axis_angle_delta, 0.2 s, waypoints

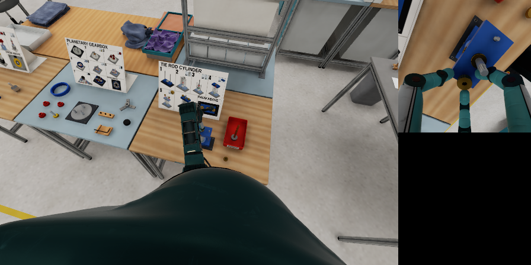R 550 141 957, 0 0 -100, -100 -3 0, 42, tips 0 -29 152, 25 15 152, -25 14 153. Base. Camera 95 14 1720, 48 11 -87, 21 -98 0

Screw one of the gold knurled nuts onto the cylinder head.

position: 0.0 0.0 -0.1; rotation: 0.03 -0.05 1.00 1.7; gripper: 4.2; thumb: 0.0 0.1 0.0; index: 0.0 0.0 0.0; middle: 0.0 0.0 0.0
base: 0.0 0.0 0.0
